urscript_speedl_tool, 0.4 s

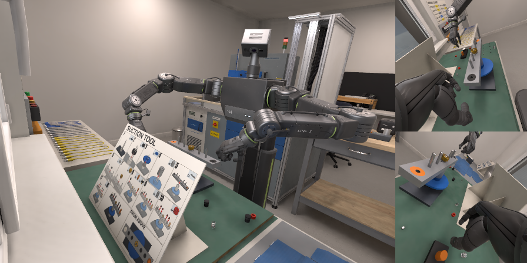R -231 331 876, 0 100 1, 54 1 -84, 18, tips 12 18 104, 13 61 105, 5 37 63, -9 33 56, -18 33 50. L 135 291 677, 6 96 26, 97 0 -23, 17, tips 14 -19 90, 14 -60 92, 5 -37 62, -8 -34 55, -18 -33 50. Base. Camera 1273, 2 27 96, 100 -8 0

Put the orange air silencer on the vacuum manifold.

speedl(in_tool([-0.033, -0.038, 0.062, 0.00, 0.03, 0.07]), a=5) # right
rq_move(199) # right
set_thumb([0.000, 0.000, 0.000]) # right
set_index([0.000, 0.000, 0.000]) # right
set_middle([0.000, 0.000, 0.000]) # right
set_ring([0.000, 0.000, 0.000]) # right
set_little([0.000, 0.000, 0.000]) # right
speedl(in_tool([0.001, -0.001, 0.000, 0.00, 0.00, 0.00]), a=5) # left
rq_move(200) # left
set_thumb([0.000, 0.000, 0.000]) # left
set_index([0.000, 0.000, 0.000]) # left
set_middle([0.000, 0.000, 0.000]) # left
set_ring([0.000, 0.000, 0.000]) # left
set_little([0.000, 0.000, 0.000]) # left
set_base([0.000, 0.000, 0.000])
